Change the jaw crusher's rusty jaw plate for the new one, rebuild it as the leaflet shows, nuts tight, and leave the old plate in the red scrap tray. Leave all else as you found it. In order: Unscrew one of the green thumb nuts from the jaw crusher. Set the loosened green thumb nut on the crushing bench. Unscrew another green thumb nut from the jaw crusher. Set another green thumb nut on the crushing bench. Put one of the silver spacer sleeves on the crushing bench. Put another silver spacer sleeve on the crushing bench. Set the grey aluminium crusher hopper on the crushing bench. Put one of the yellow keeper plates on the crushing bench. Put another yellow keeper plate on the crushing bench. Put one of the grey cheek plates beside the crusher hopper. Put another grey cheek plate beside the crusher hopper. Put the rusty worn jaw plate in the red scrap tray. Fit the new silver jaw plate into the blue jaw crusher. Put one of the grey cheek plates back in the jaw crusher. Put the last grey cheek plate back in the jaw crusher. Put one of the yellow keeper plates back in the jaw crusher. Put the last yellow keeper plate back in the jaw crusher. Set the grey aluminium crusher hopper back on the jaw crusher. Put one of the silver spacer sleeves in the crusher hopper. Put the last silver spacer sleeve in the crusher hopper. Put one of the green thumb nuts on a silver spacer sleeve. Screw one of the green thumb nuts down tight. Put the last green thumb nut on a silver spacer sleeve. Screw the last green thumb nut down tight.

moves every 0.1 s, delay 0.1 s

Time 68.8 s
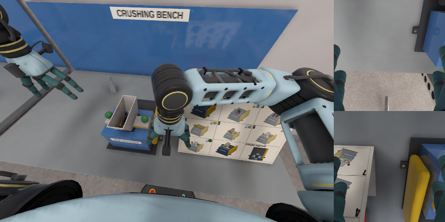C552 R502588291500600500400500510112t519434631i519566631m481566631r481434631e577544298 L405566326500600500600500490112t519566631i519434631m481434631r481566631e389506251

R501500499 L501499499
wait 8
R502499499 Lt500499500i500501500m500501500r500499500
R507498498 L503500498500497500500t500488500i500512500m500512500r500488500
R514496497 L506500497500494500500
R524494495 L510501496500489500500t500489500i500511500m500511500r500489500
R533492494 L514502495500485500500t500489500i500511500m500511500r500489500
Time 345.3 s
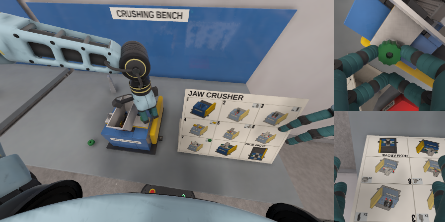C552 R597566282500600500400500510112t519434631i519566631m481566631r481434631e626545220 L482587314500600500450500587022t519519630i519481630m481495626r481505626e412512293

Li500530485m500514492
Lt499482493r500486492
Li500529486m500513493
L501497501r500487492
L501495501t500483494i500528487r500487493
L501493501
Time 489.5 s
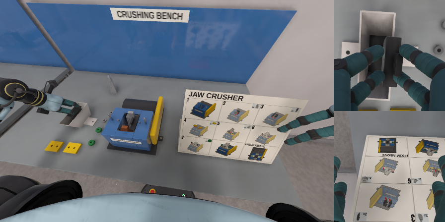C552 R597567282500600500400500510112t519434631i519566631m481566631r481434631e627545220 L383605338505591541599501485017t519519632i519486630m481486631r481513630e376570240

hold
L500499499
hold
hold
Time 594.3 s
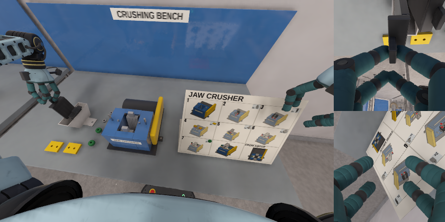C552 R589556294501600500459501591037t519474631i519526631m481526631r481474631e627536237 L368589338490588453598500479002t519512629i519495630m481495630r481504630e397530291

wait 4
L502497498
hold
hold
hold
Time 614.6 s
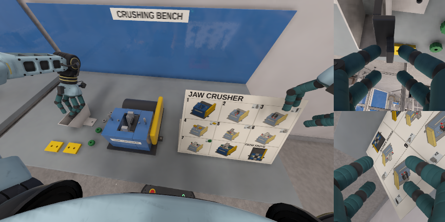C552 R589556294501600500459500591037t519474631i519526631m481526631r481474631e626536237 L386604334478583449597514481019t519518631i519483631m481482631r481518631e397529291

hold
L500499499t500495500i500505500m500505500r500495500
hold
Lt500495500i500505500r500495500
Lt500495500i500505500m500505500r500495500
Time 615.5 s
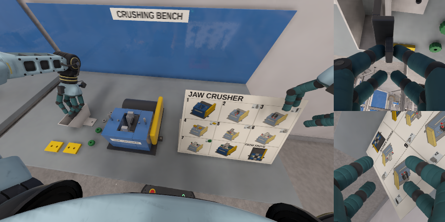C552 R589556294501600500459500591037t519474631i519526631m481526631r481474631e626536237 L386604334478583449597514481006t519511632i519489632m481491631r481508631e397529292

Lm500505500
Lt500491497i500512496m500509496r500491496
Lt500478489i500530483m500526482r500473482
Lt500469480i500542467m500539466r500461465
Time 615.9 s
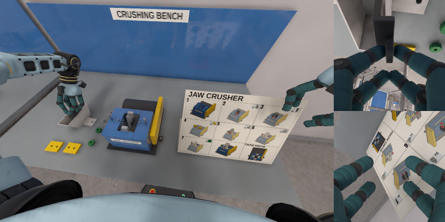C552 R589556294501600500459500591037t519474631i519526631m481526631r481474631e626536237 L386604334478583449597514481003t519509631i519490631m481495630r481505631e397529292

Lt500468477i500544461m500540462r500459461
hold
Lt500469478
Lt500470479
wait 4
L501498499
hold
hold
L501496500
L501494500
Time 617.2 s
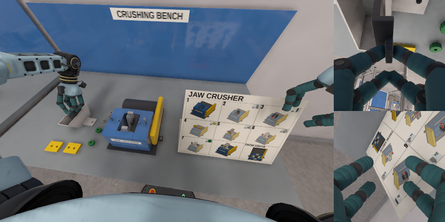C552 R589556294501600500459501591037t519474631i519526631m481526631r481474631e626536237 L386604334478583449597514481002t519508630i519491631m481496630r481504630e397529291

L502490499
L502487498
L503483498
L503480499
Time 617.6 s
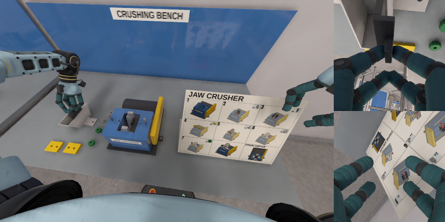C552 R589556294501600500459501591037t519474631i519526631m481526631r481474631e627536237 L387602334478583449597514481002t518508630i519491631m481496630r481504630e397527290

L503479500
L502480499
L501481499
L501481499
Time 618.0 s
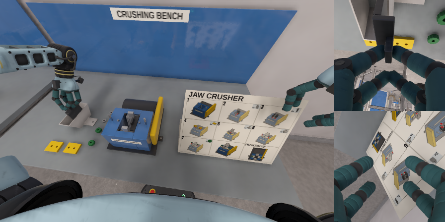C552 R589556294501600500459501591037t519474631i519526631m481526631r481474631e626536237 L387596334478583449597513481002t518508630i519491631m481496630r481504630e397525289

L501482500
L502484500t500470480i500544460
L501487500
L501490499
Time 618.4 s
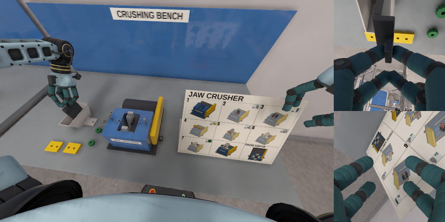C552 R589556294501600500459501591037t519474631i519526631m481526631r481474631e626536237 L387591335478583449597513481002t518508630i519491631m481496630r481504630e397523289

hold
hold
hold
hold
L501491499
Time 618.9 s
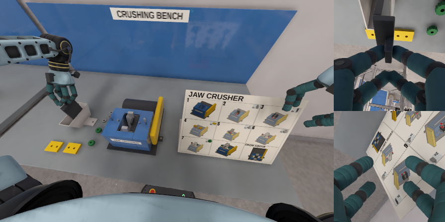C552 R589556294501600500459501591037t519474631i519526631m481526631r481474631e626536237 L387589335478583449597513481002t518508630i519491631m481496630r481504630e398523289

L502484498
L503473497
L504465497
L505460497
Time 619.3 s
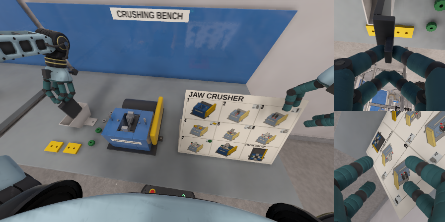C552 R589556294501600500459501591037t519474631i519526631m481526631r481474631e626536237 L388582334478583449597513481002t518508630i519491631m481496630r481504630e398520287

L507457497
L511457495
L517458493
L525464489500500500500
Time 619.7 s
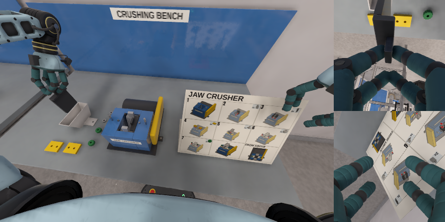C552 R589556294501600500459501591037t519474631i519526631m481526631r481474631e626536237 L391569333478583449597513481002t518508630i519491631m481496630r481504630e399515285

L532470487500499499500i500544459e510480492
L537477485
L539481485499498498500e512481493
L541482484
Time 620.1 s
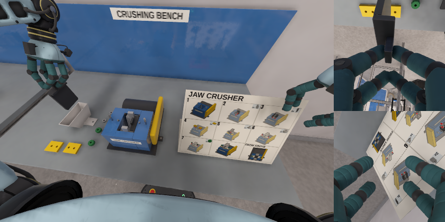C552 R589556294501600500459501591037t519474631i519526631m481526631r481474631e626536237 L402560329479584449597512481002t518508630i519491631m481496630r481504630e401509281

L541483483499498498500
L541484483500498498500e510485493
L541485483500498498500
L541487484500498498500
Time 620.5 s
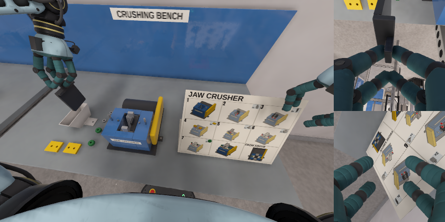C552 R589556294501600500459501591037t519474631i519526631m481526631r481474631e626536237 L416556324482584448598511483002t518508630i519491631m481496630r481504630e404504279

L543490484499498498500e508494499
L544492485
L546494485500498498500t500471481i500544458e504501505
L546496486e504502508
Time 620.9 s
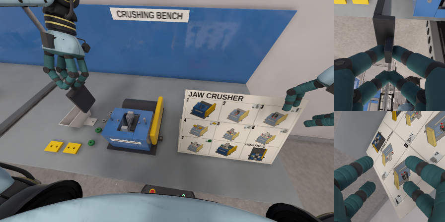C552 R589556294501600500459501591037t519474631i519526631m481526631r481474631e626536237 L430553319484584448598509484002t518508630i519491631m481496630r481504630e407501278

L547497487500498498500e505505511
L546499487e507504512
L545501487e507506513
L542506487500498498500
